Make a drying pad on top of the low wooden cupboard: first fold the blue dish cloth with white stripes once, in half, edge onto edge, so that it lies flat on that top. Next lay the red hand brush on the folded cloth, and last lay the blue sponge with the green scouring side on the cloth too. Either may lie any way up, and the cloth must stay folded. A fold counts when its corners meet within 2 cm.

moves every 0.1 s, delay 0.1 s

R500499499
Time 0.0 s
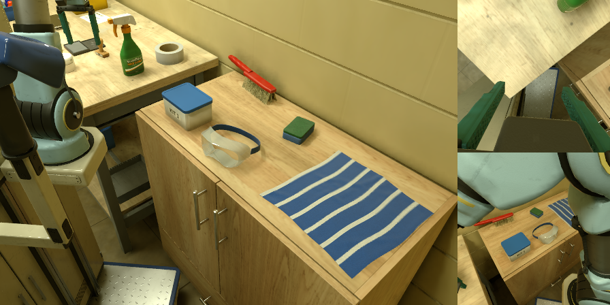C540 R384624532500600500600500491080e402519453

R505500497
R513501494500501500500
R524501488500502500500
R534502483500503500495
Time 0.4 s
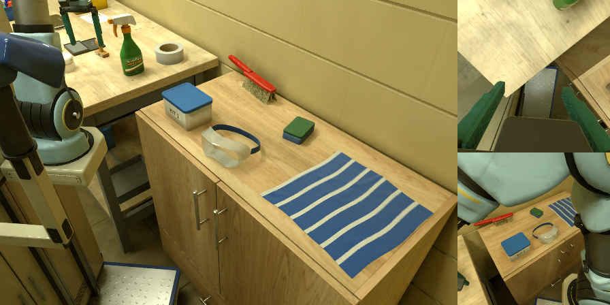C540 R388625530500600500599500490080e402519452

R542503478500504500500
R547504476500505500500
R549504475500505500500
R550504475500504500496
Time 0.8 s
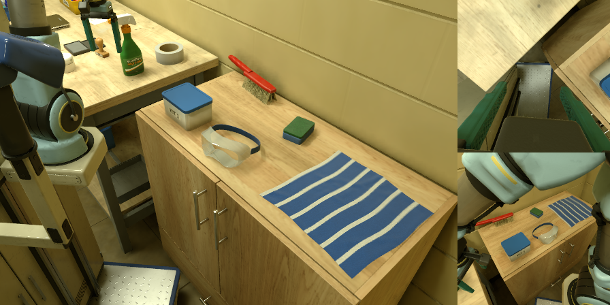C540 R407627521500600500599500484075e404516444

R550503475500504500500
R549504475500505500500
R549504475500505499500
R549504475499505499496
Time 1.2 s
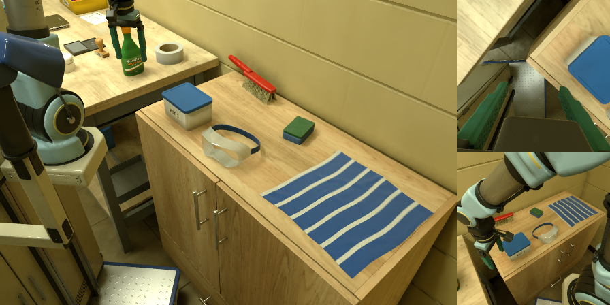C540 R429628510499600501597501477071e405515438

R549504474499504500500
R549504473500505500500
R548504473500505499500
R547504473500505499496
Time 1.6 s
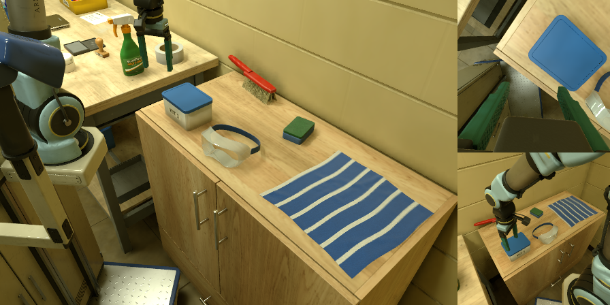C540 R450630498499600501595501470067e409515436

R548504472500505499500
R547504471500505500500
R546504470500505500497
R546505469499505499495
